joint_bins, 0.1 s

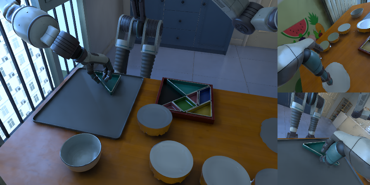R joints 78 36 -93 110 101 -67 -80, 394 8 41, -8 5 -100, -81 57 9, 15, tips 21 40 153, 30 76 155, 6 75 155. L joints -1 48 54 98 73 -86 -34, 420 764 229, 0 0 -100, -98 18 0, 119, tips 21 13 152, 30 -130 154, 6 -130 154. Torso joints 505. Camera 1086 469 596, -74 -29 -62, -38 93 2

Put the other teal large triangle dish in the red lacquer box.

128 128 128 127 128 128 127 32 128 128 128 128 128 128 128 128 128 128 128 128 128 128 128 128 255 128 128 128 128 128 128 128 128 128 128
